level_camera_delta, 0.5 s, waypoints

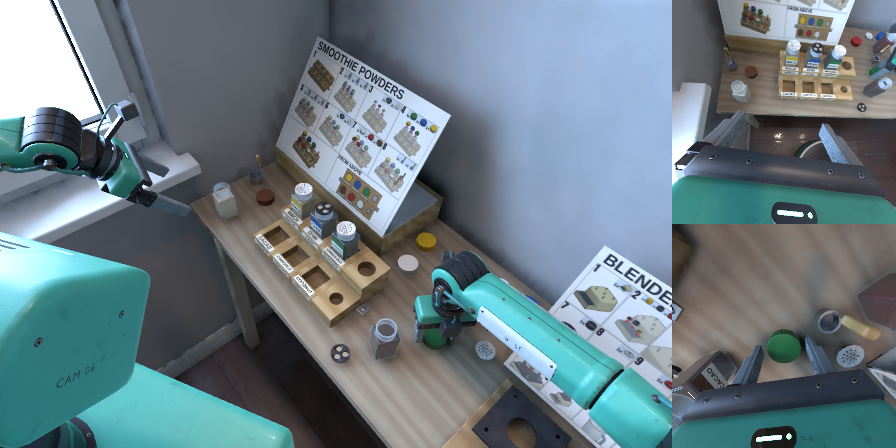R 220 803 408, 0 100 0, 100 0 8, 62. L -293 557 570, 52 79 33, 53 0 -85, 110. Base. Camera 1624, 2 75 66, 100 -2 0

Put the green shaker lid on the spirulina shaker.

R500502500500500500495 L500500500 B500500500
